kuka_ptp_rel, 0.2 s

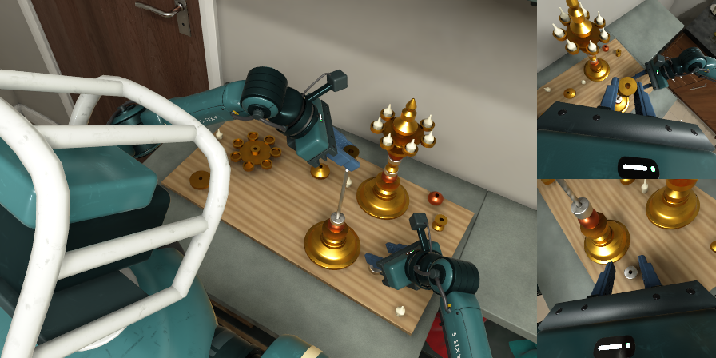R joints 27 54 -35 105 -97 56 -34, 486 -199 79, 35 62 -71, 87 -49 0, 42. L joints 73 11 -54 101 -121 83 22, 490 -93 308, 40 -58 -71, -82 -58 0, 27. Torso joints 414. Base. Camera -52 -268 927, 53 33 -78, 53 -85 0

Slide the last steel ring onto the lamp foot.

R: PTP_REL {A1 -0.02, A2 0.01, A3 0.02, A4 -0.02, A5 0.04, A6 -0.01, A7 -0.05}
L: PTP_REL {A1 -0.38, A2 0.12, A3 -0.25, A4 0.16, A5 -0.29, A6 -0.30, A7 0.00}
L: GRIP(14.6)
